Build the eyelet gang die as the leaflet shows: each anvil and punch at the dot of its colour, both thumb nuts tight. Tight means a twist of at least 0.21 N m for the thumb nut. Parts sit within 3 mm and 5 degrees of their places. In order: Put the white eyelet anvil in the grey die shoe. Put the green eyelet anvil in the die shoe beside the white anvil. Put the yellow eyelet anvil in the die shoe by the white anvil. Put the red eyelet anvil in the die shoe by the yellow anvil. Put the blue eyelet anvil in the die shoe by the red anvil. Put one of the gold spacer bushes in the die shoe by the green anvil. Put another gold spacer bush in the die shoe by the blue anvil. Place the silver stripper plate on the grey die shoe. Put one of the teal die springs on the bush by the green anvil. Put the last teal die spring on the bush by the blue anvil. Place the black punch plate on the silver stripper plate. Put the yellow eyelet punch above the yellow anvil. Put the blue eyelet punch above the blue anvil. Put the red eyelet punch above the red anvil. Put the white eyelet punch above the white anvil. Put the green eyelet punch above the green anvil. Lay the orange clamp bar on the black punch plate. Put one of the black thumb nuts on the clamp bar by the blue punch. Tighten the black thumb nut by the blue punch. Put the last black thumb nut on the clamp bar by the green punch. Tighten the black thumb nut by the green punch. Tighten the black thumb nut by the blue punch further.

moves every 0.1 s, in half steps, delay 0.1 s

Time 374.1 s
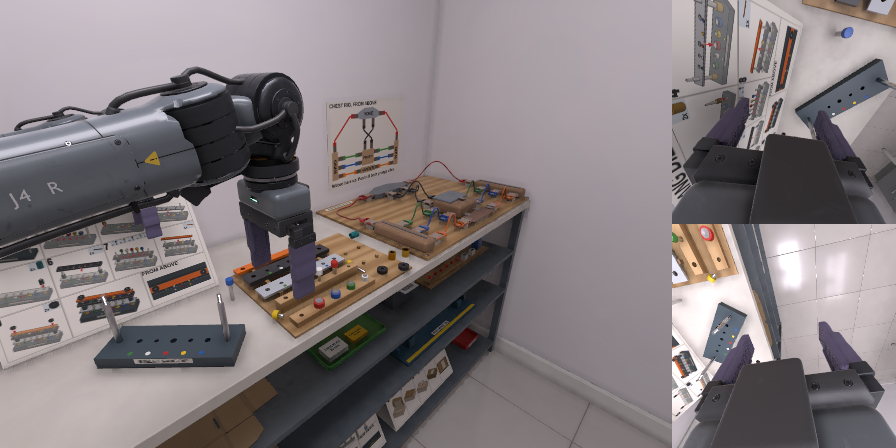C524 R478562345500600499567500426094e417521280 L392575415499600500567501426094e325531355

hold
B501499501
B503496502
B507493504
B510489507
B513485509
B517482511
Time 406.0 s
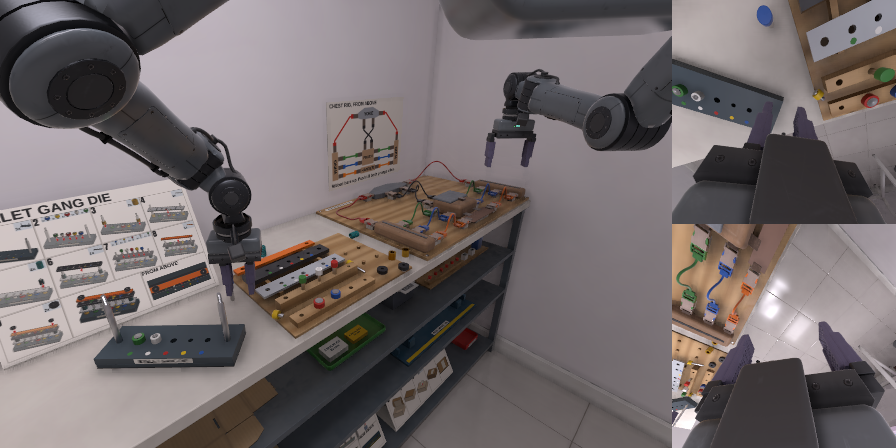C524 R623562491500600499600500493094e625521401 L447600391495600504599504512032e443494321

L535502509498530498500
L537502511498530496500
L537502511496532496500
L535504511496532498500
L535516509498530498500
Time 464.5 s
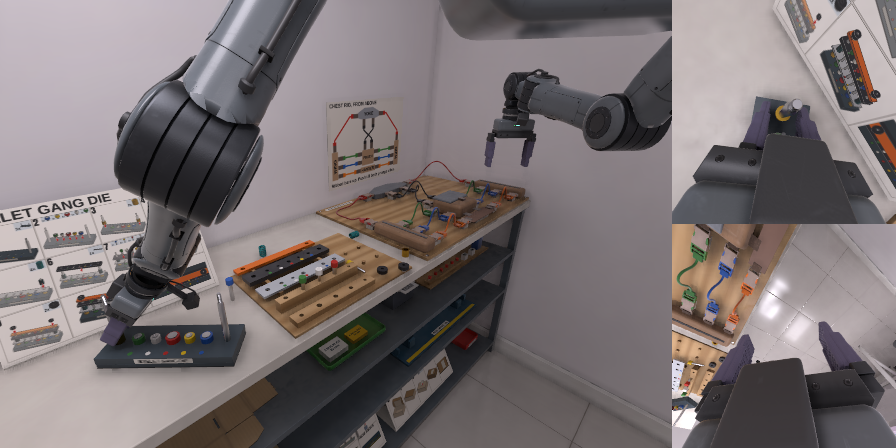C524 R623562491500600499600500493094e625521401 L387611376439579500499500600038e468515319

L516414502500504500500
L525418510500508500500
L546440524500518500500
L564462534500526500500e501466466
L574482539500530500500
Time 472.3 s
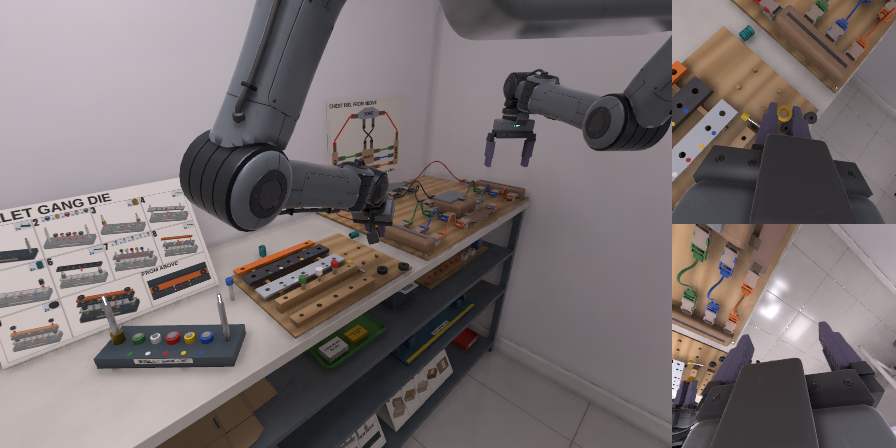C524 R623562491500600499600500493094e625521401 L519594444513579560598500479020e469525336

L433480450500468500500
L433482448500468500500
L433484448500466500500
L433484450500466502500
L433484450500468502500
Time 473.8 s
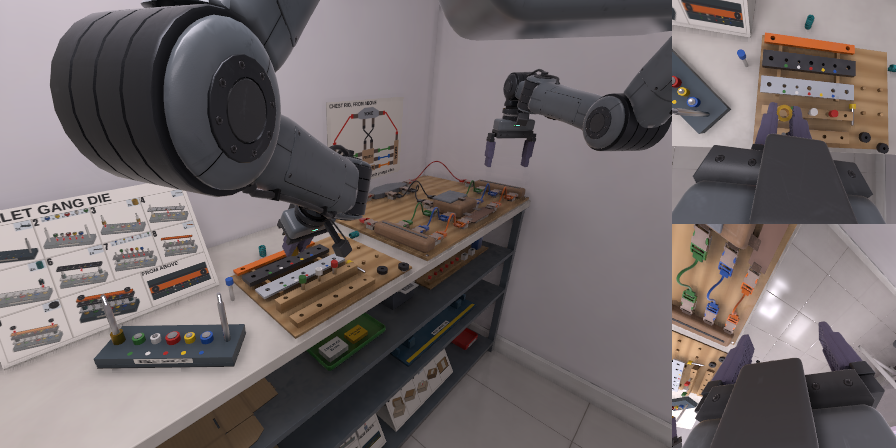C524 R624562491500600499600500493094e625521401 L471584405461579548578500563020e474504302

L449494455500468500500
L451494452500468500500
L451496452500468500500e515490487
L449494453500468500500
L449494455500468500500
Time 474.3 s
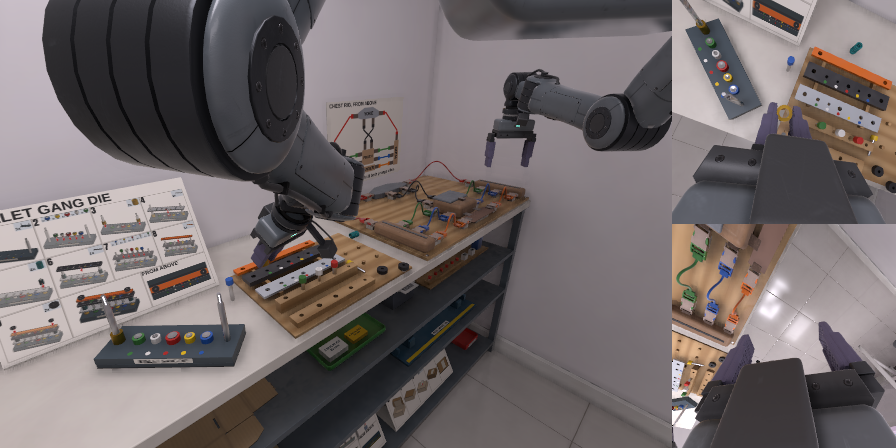C524 R623562491500600499600500493094e625521401 L458582392449579534555500583020e480501297

L452496456500468500500
L451498454498468502500
L451500452498468502500
L460508460500474500500e502496498
L469518471500482500500
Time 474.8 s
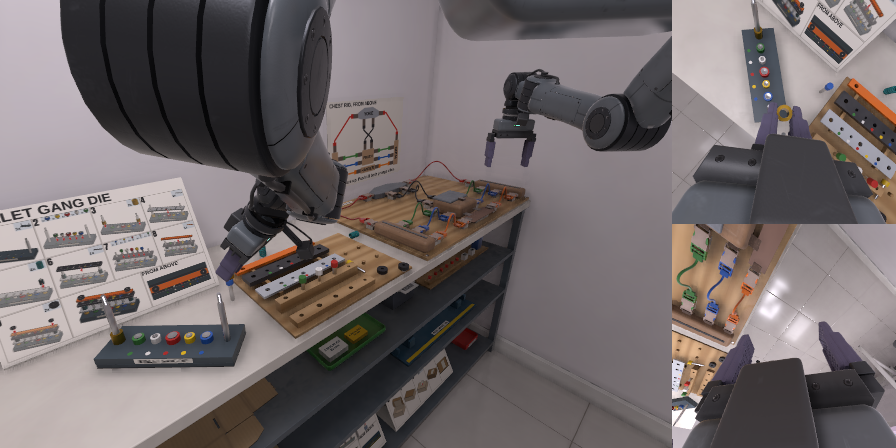C524 R624562491500600499600500493094e625522401 L444582379441579517528500596020e484499294

L478524484
L491526495
L498514498500500500500
L500504500
hold
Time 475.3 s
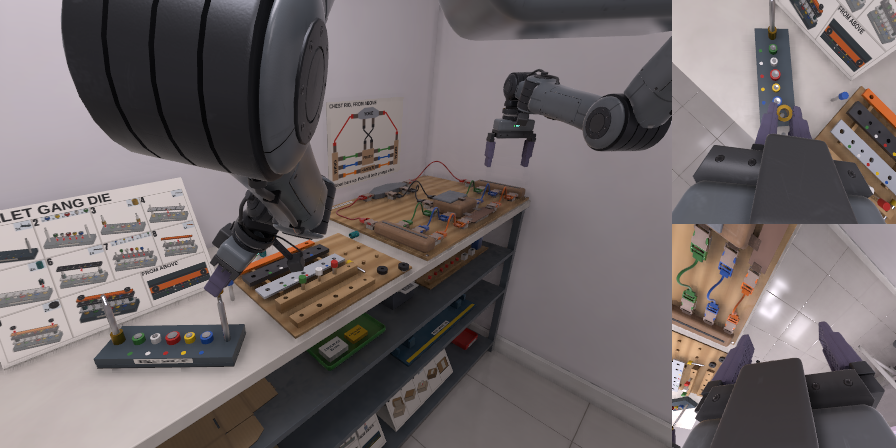C524 R623562491500600499600500493094e625521401 L441587376440579514522500597020e483500295

hold
L500504500
L500510498
L500516498
L502518500
L502518502
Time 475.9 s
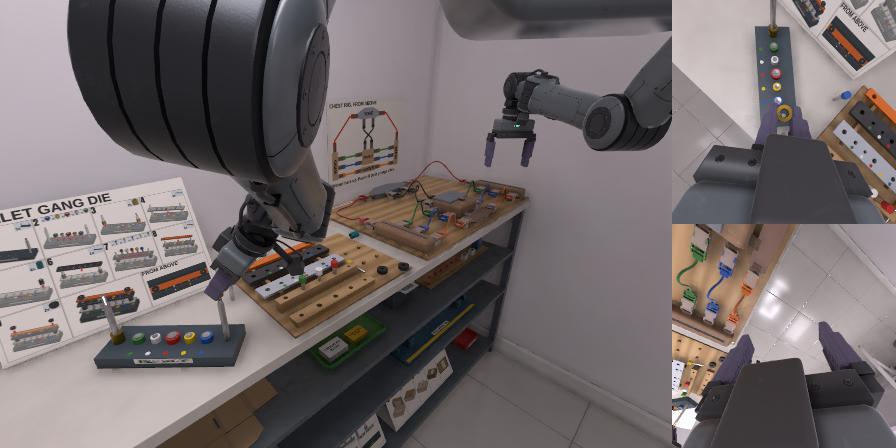C524 R623562491500600499600500493094e625521401 L440589375440579514522500597020e484500295

L500518502
L500516500
L500514500
L500514500
L498514500
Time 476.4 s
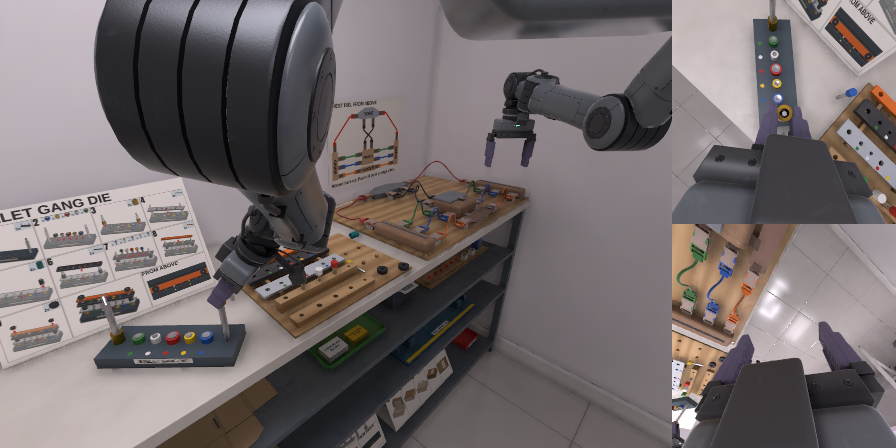C524 R623562491500600499600500493094e625521401 L441594376440579514522500597020e484503297

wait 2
L498500500
hold
L498502500
L498510500
L498520500
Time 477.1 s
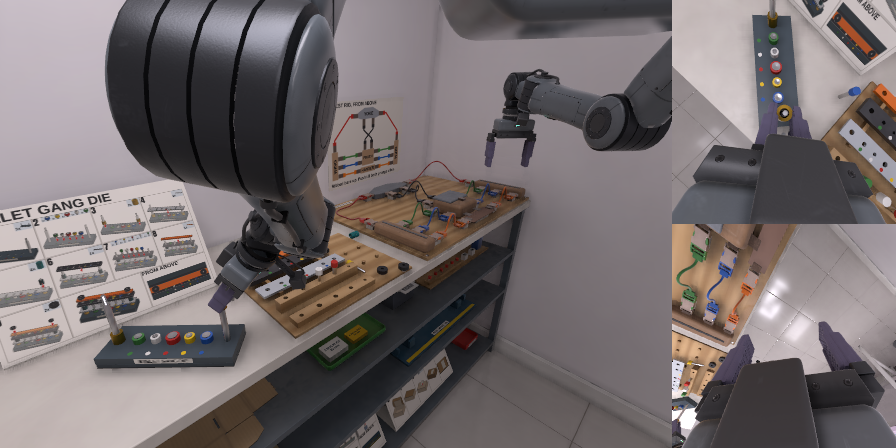C524 R624562491500600499600500493094e625521401 L441596376440579514522500597020e485503297

L498528500
L498534500e497516514
L498538500
L498540500
L498540498
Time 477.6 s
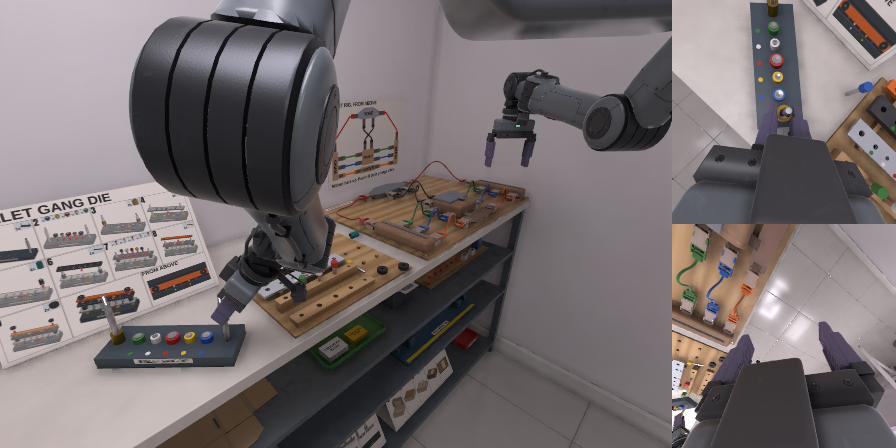C524 R624562491500600499600500493094e625522401 L441604376440579514523500597020e485507300

L496536498
L498532500
L498526500
L498518500
L498512498
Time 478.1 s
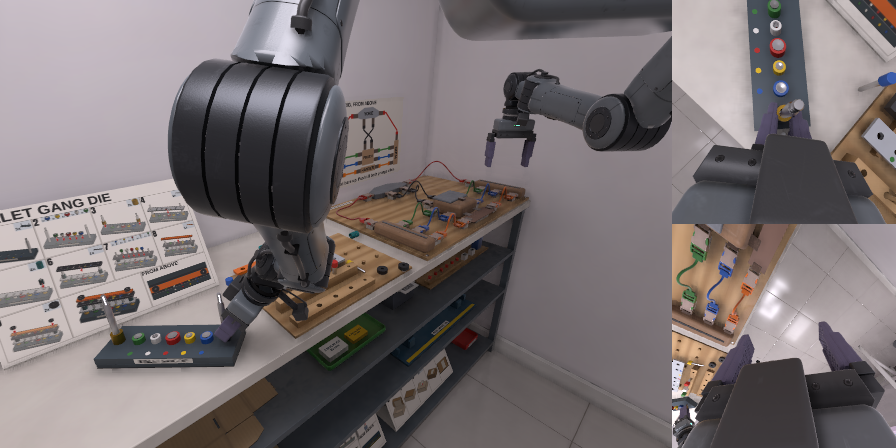C524 R624562491500600499600500493094e625522401 L441613376440579514522500597020e486512304

L496508500
L496506500
L496504500
hold
hold
L496504500500500500534
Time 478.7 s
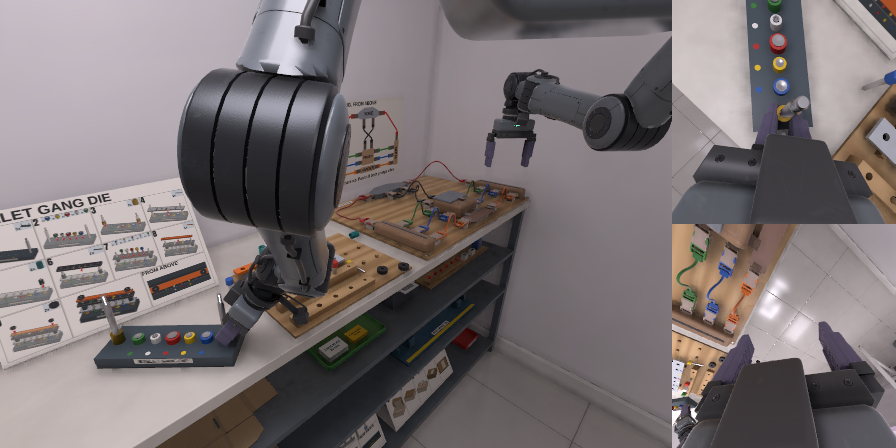C524 R624562491500600499600500493094e625521401 L441615376440579514522500597020e487512305

hold
hold
hold
hold
hold
hold
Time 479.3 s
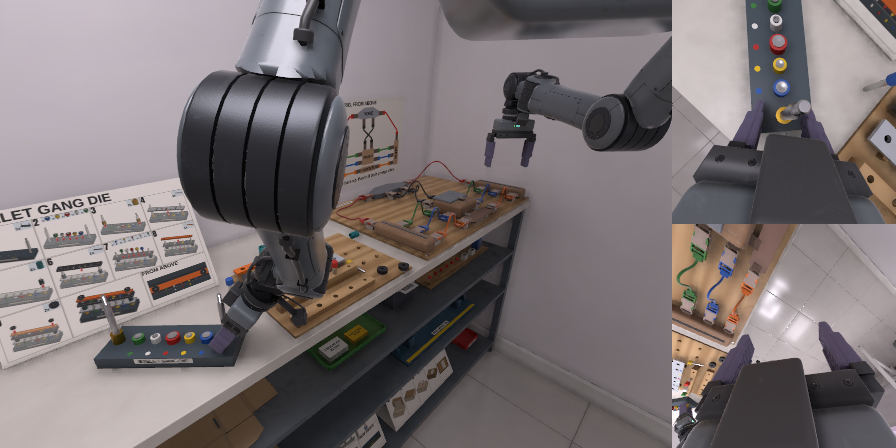C524 R623562491500600499600500493094e625522401 L440616376440579514522500597054e487513305

hold
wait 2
L514484497
L527468493e502484484
L539452492
L548440497500498498500
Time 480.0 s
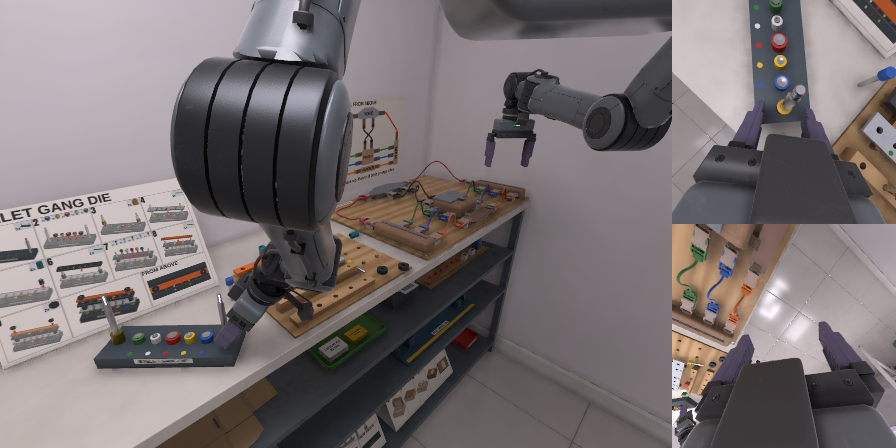C524 R623562491500600499600500493094e625521401 L444611375440579514523500597054e487511303

L551444513499490492500
L547456534501482488500
L535472551502478484500
L525486556502476482500
L519492556500476482500
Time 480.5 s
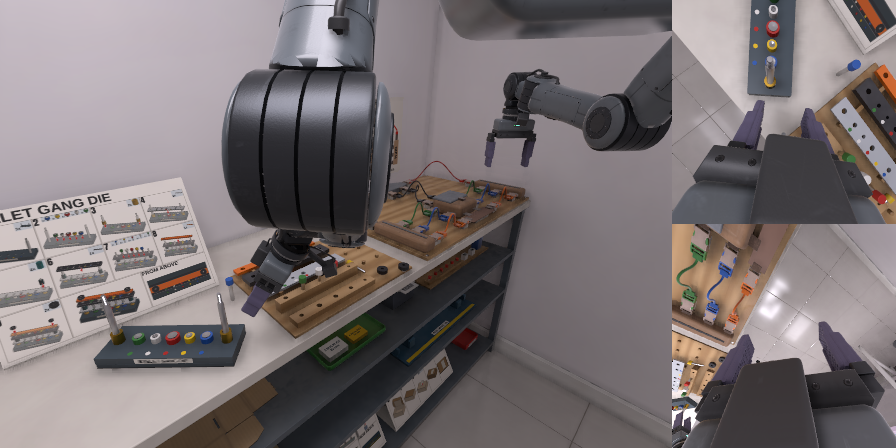C524 R624562491500600499600500493094e625521401 L456599382448585507509497600054e494512303

L519494556500476482500e504550564
L519494556500476482500
L519494554500476482500
L521494554500476482500e459538576
L521494554502476482500e421522576
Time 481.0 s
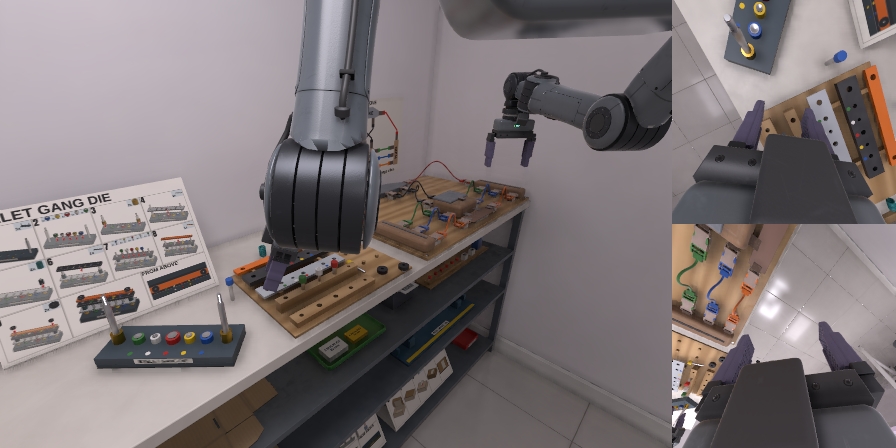C524 R623562491500600499600500493094e625521401 L462597398463593497485497599054e494525321

L519494554502476482500e410510571
L519494552500476482500e441506560
L521498554500476482500e494512547
L521504556502474482500
L521510554506474483500e564528536
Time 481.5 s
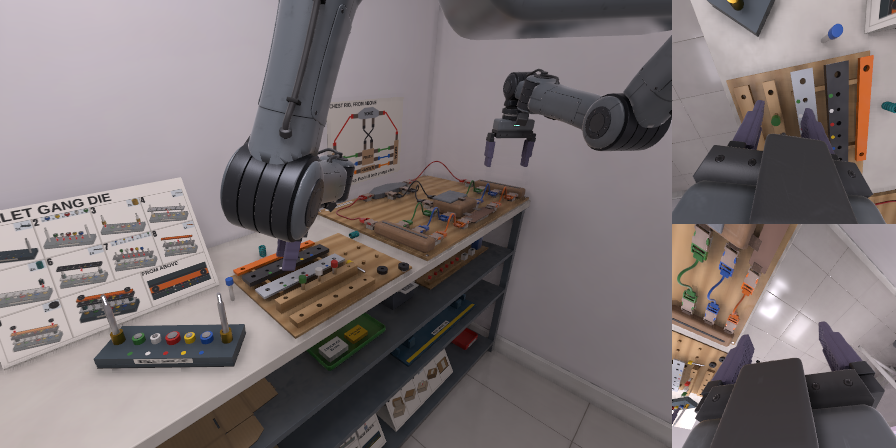C524 R623562491500600499600500493094e625521401 L468596413480598492463500593054e480529338

L517514555509474487500
L517518553509474487500
L515518557509474487500
L515524553509476487500
L514530547507478489500
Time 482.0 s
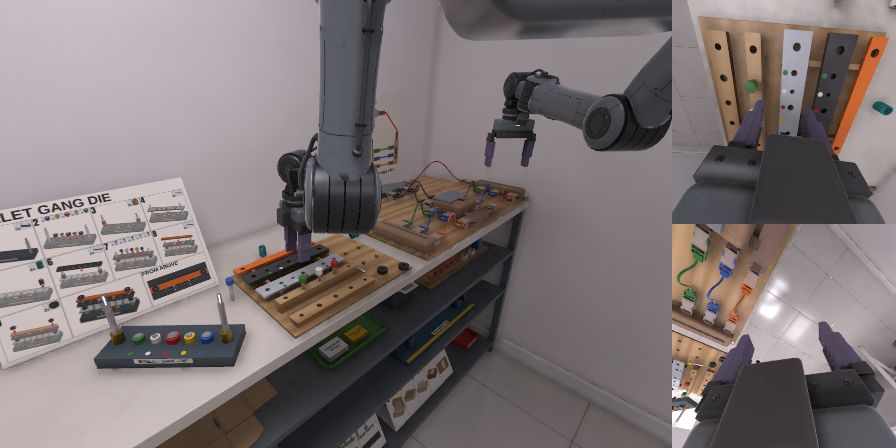C524 R623562491500600499600500493094e625522401 L472600428495600497440500580054e499536352

L511542531505484493500
L503550514
L502546500500498500500e546492524
L498532500500500500500
L496516500
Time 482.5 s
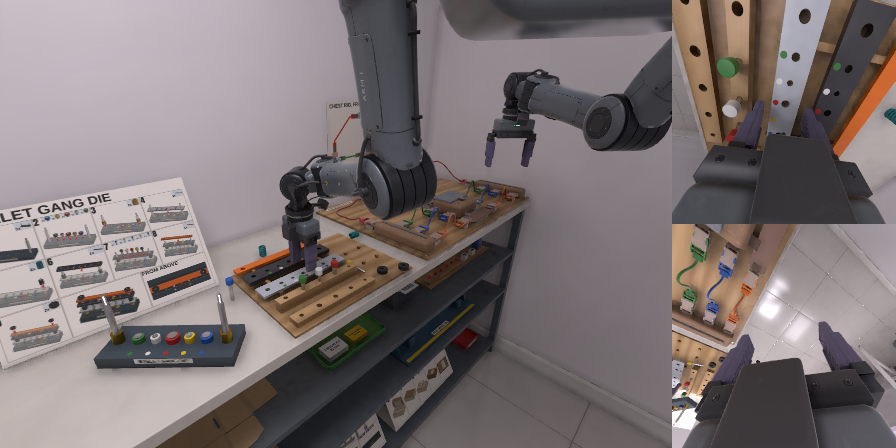C524 R624562491500600499600500493094e625521401 L474612434501600499433501574054e518535366

hold
hold
hold
hold
Le497502490
Le488504479
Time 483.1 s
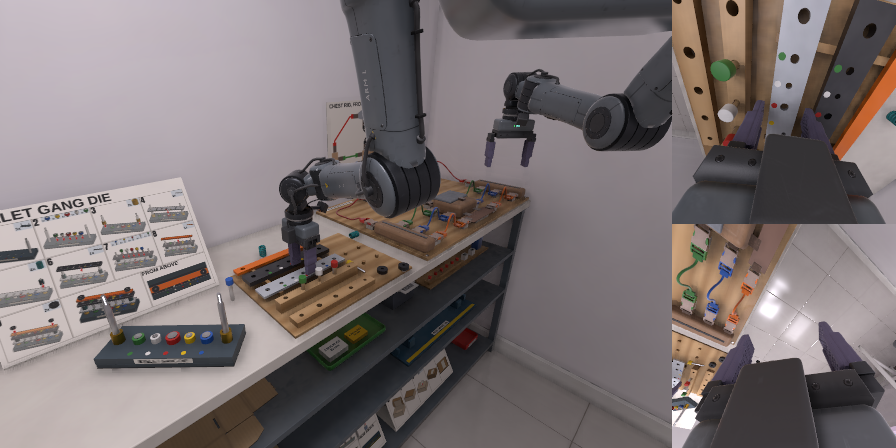C524 R623562491500600499600500493094e625521401 L474613434501600500433501574054e520535367

Le481504472
Le481504470
Le483502471
Le485502473
Le486500477
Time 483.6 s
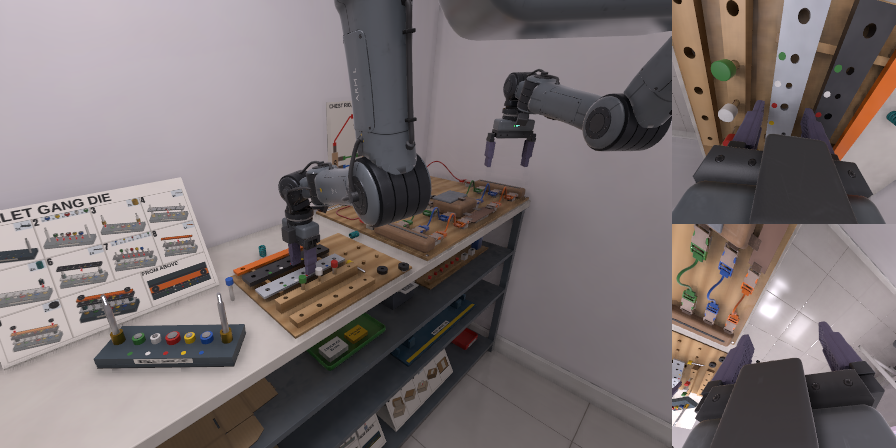C524 R623562491500600499600500493094e625521401 L474613434501600499433501574054e515536361

L500504500
L500514500e500500496
L502522502
L498526498
L500524500
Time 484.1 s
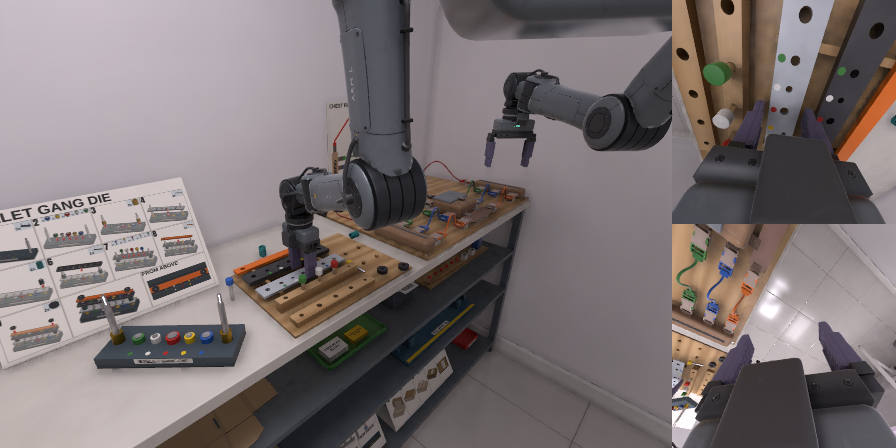C524 R623562491500600499600500493094e625521401 L474617434501600499433501574054e513536358

L500516502
L500510500
hold
L500500500
hold
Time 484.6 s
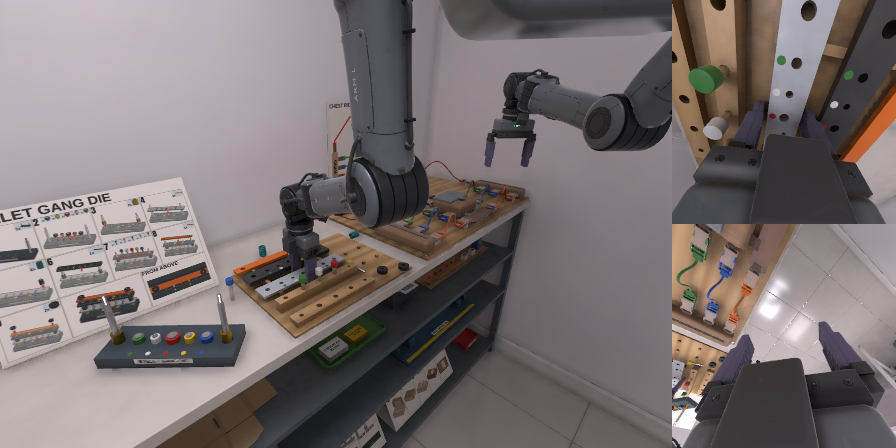C524 R623562491500600499600500493094e625521401 L474620434501600500433501574054e514536360

hold
L500500500500500500460
L500500500500500500460
L500500500500500500460
hold
L500500500500500500460
L500500500500500500490
L500500500500500500490
L500500500500500500490
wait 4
L500482500
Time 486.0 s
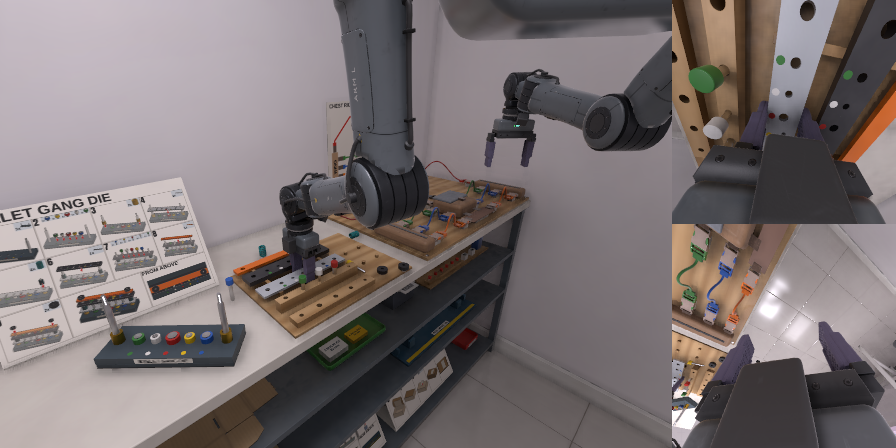C524 R623562491500600499600500493094e625521401 L474620434501600500433501574044e514536360

L500458500
L496434496500502500500
L491416493500504500500
L487410489500506500500
L482412484500508500500
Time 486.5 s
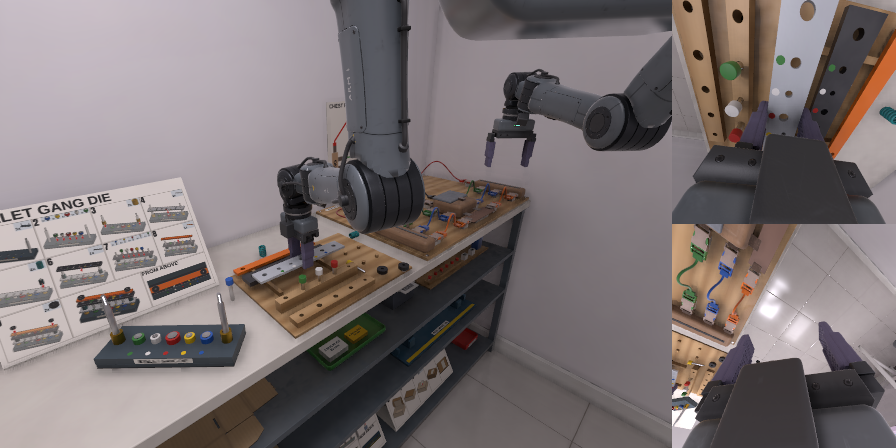C524 R624562491500600499600500493094e625521401 L473606433500600500434500575044e511536354

L473420472500512500500
L462432463498516500500
L451456454498518500500
L443476447500520498500
L438490442500522498500
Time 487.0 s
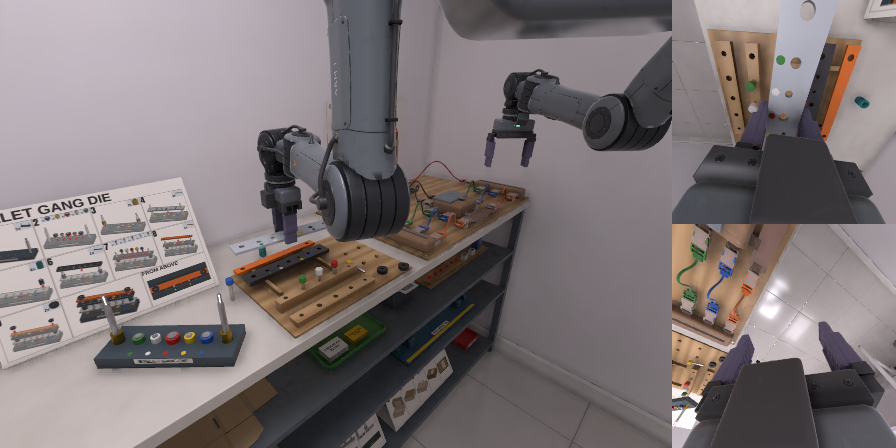C524 R623562491500600499600500493094e625521401 L464587425500600500444500583044e506535346

L436496440500522500500
L436498438500520502500
L438500438498520502500
L436500438498522502500
L436498440500522500500
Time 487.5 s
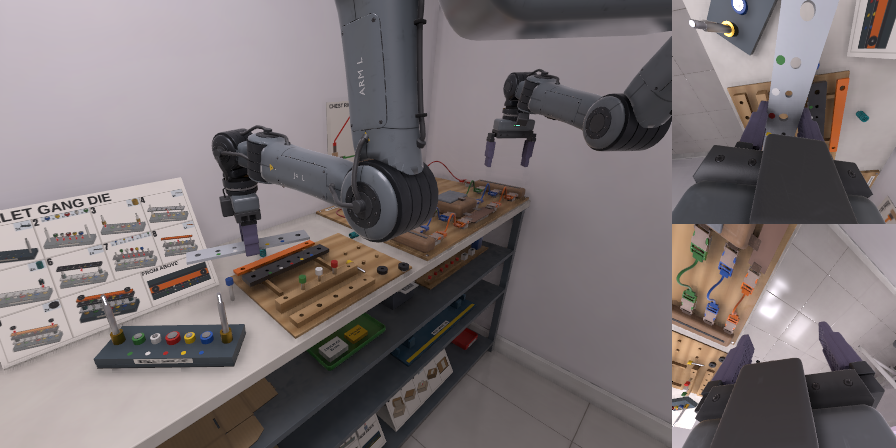C524 R624562491500600499600500493094e625521401 L447586408501600500463500593044e513535348

L436496438500520500500
L434494436498520502500
L434496436498522502500
L436498438500522500500
L438498440500520500500
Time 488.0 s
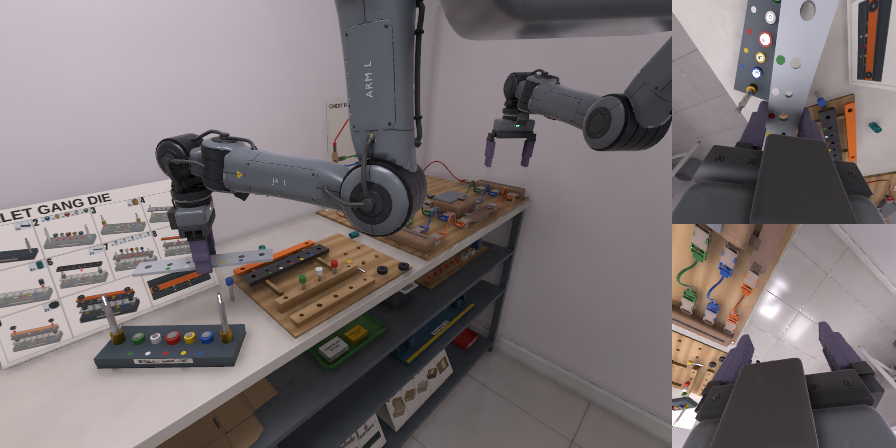C524 R623562491500600499600500493094e625521401 L430585390500600500483500599044e512536355

L436496442500520502500
L449506453498516502500
L467520467498510500500
L484526483
L494524497
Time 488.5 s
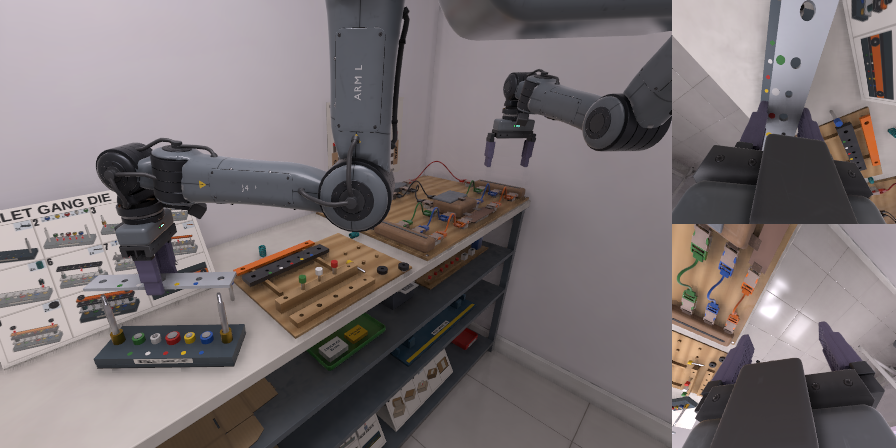C524 R623562491500600499600500493094e625521401 L415587376501600499499501600044e504537360

L500514502
hold
hold
L498500498500502500500
L496504498
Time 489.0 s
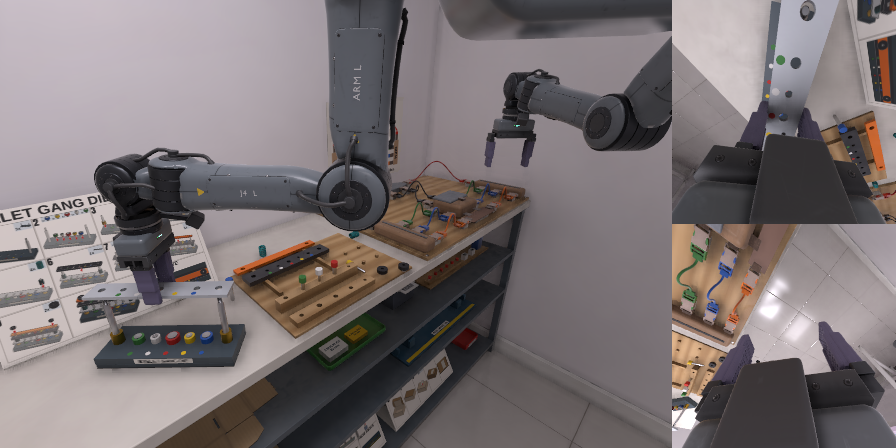C524 R623562491500600499600500493094e625521401 L415590376500600499499501600044e504537361

L496506498
L498508498
L500510498
L498510500
L498512500
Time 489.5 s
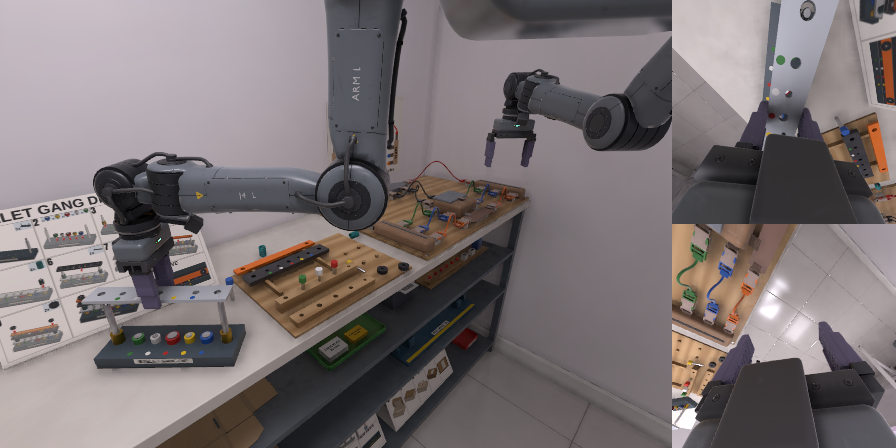C524 R623562491500600499600500493094e625521401 L414593375500600499500501600044e503537361

L498512500
L500508500
hold
hold
L500502500
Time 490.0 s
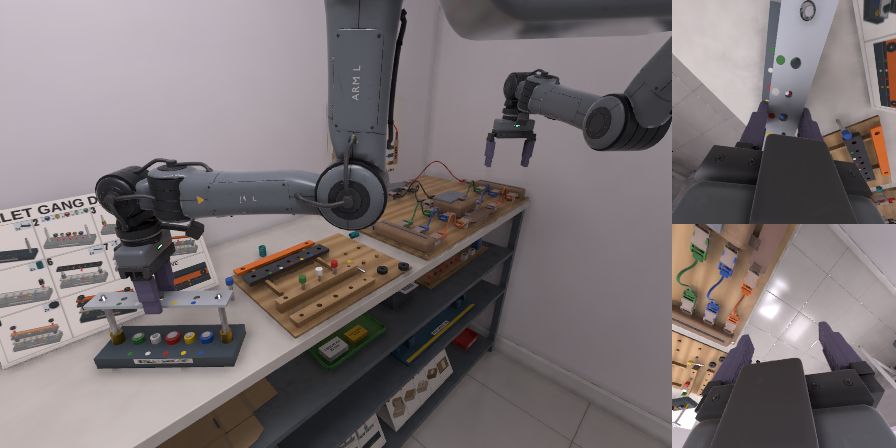C524 R623562491500600499600500493094e625521401 L414595376500600499500501600044e503537361

L500506500
L500508500
L500508500
L500508500
L500508500
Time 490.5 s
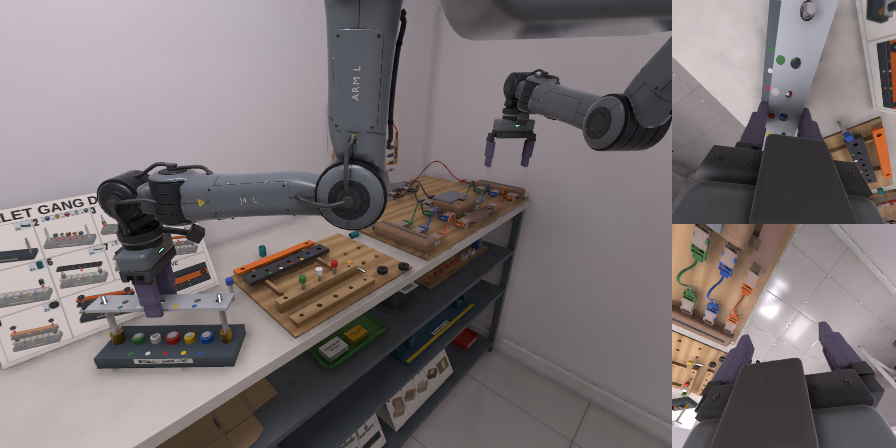C524 R623562491500600499600500493094e625521401 L414597375500600499500501600044e503537362

L500510500
L500510500
hold
hold
hold
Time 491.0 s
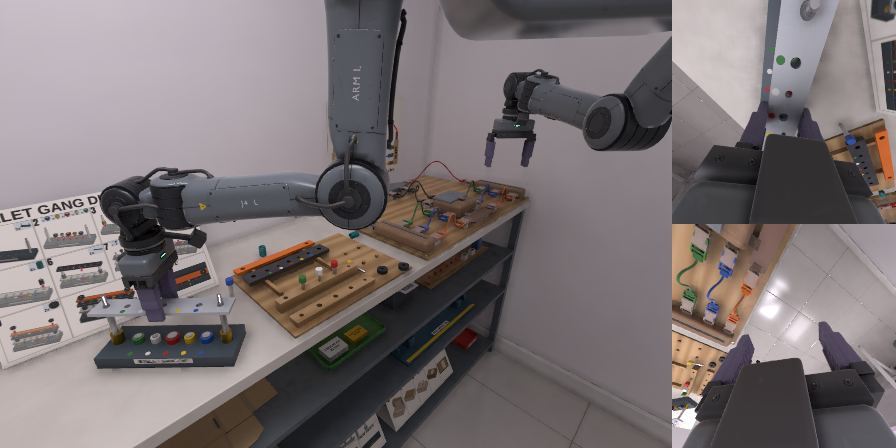C524 R623562491500600499600500493094e625521401 L414599376500600499500501600044e503537362

L498508500
L498518500
L498524500
L498526500
L498530500
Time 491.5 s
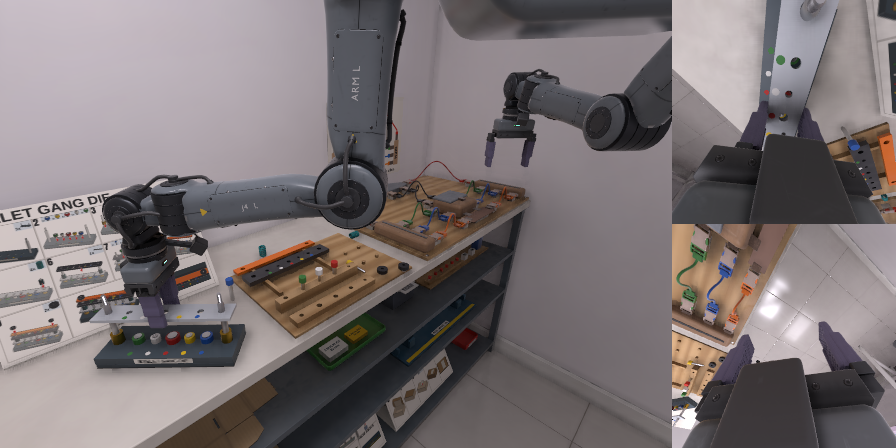C524 R624562491500600499600500493094e625521401 L414604376501600499500501600044e503537362

L496532500
L496528500
L498522498
L498518498
L498516500
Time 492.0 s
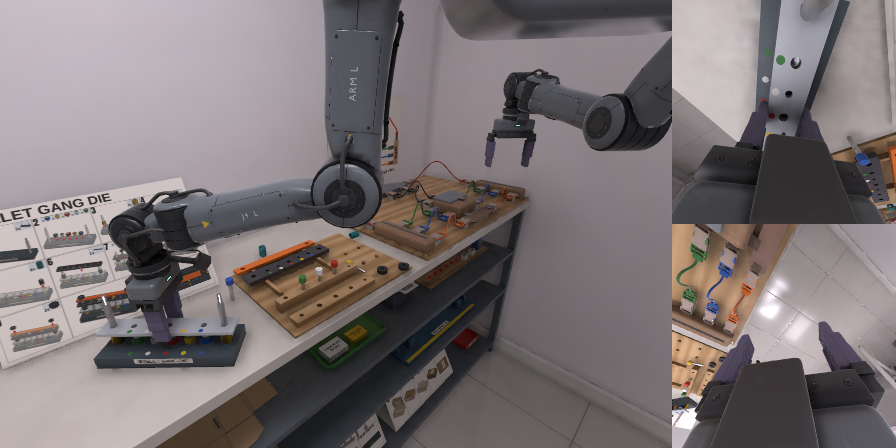C524 R624562491500600499600500493094e625521401 L414612375501600499500501600044e501537364

L498512500
L498508500
hold
hold
L498504500500500500514
L498504500500500500510
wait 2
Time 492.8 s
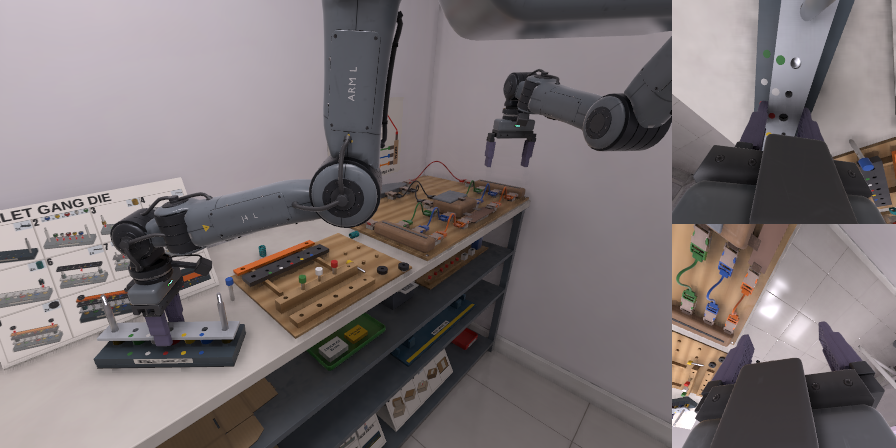C524 R624562491500600499600500493094e625521401 L414614376501600499500501600046e501537364

hold
hold
hold
hold
L500482500
L500460502
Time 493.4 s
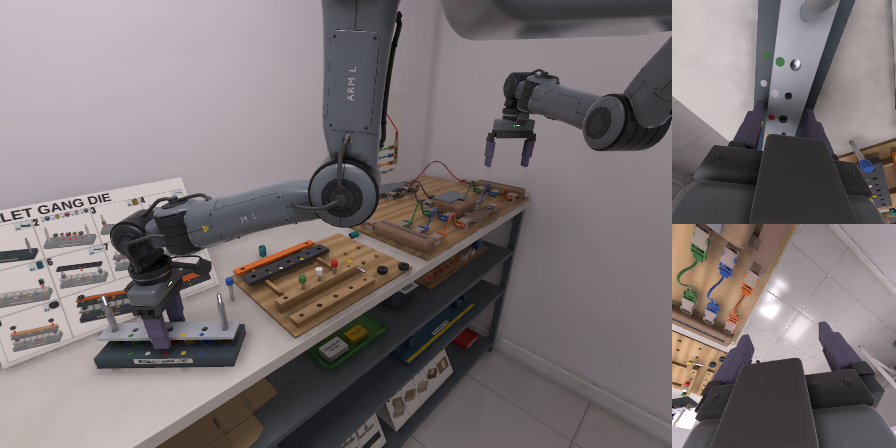C524 R623562491500600499600500493094e625521401 L414614376501600499500501600054e501537364

L502436504
L505422510500502500500
L517428529500508502500
L529442549502514504500
L539468569502520504500
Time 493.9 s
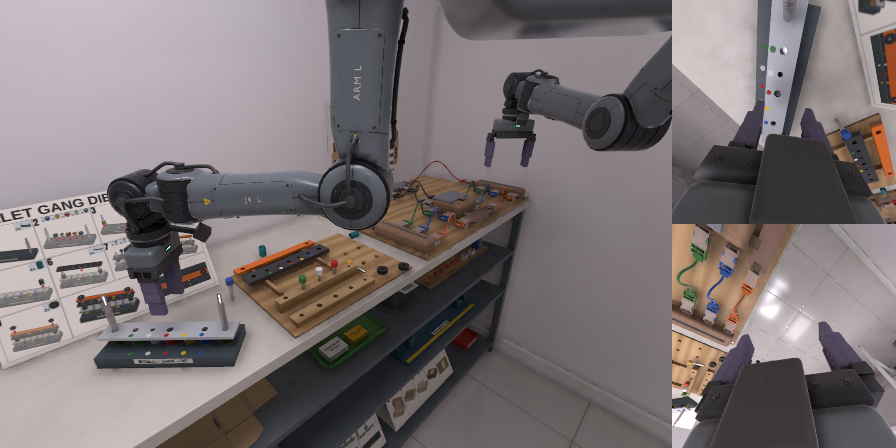C524 R623562491500600499600500493094e625521401 L417595382498600500506500600054e506537361

L540488579501522506500
L540498583503522506500
L542500580503522506500
L544500582503524506500
L544500580503524506500
